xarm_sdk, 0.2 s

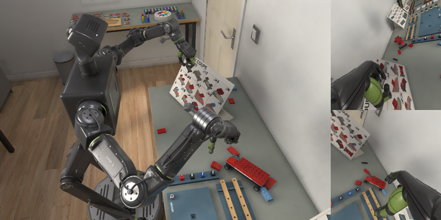R 520 -281 348, -1 0 -100, 81 59 -1, 82, tips 15 -2 125, 24 95 126, 6 95 125, -10 40 66, -21 39 60. L 447 270 323, 0 0 -100, -77 64 0, 6, tips 17 -32 107, 18 -62 108, 6 -43 74, -10 -40 66, -21 -39 59. Base. Camera 336 -862 1061, -1 74 -68, 100 -3 -5
right.set_servo_cartesian([520.1, -281.0, 348.1, -179.7, -0.1, 126.0])
right.set_gripper_position(728)
right.move_thumb(15.1, -2.0, 124.7)
right.move_index(23.6, 95.4, 125.5)
right.move_middle(6.0, 95.0, 125.3)
right.move_ring(-9.9, 40.4, 66.4)
right.move_little(-21.3, 39.1, 59.8)
left.set_servo_cartesian([447.0, 270.1, 323.3, 179.9, -0.1, -129.9])
left.set_gripper_position(51)
left.move_thumb(17.0, -32.2, 106.7)
left.move_index(17.7, -62.3, 108.1)
left.move_middle(6.5, -43.5, 73.9)
left.move_ring(-9.5, -40.1, 65.8)
left.move_little(-21.3, -38.8, 59.5)
base.move(0.0, 0.0, 0.0)

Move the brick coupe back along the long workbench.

right.set_servo_cartesian([518.4, -280.3, 349.3, -179.8, -0.1, 126.0])
right.set_gripper_position(725)
right.move_thumb(15.3, -2.0, 124.7)
right.move_index(23.6, 95.5, 124.7)
right.move_middle(6.0, 95.6, 125.2)
right.move_little(-21.4, 39.1, 59.5)
left.set_servo_cartesian([445.4, 271.0, 323.9, 179.9, 0.0, -130.0])
left.set_gripper_position(49)
left.move_thumb(17.1, -32.0, 106.7)
left.move_index(17.5, -62.4, 108.1)
left.move_middle(6.4, -43.5, 74.0)
left.move_ring(-9.5, -39.7, 65.0)
left.move_little(-20.9, -38.8, 58.8)
base.move(26.8, 15.5, 4.3)
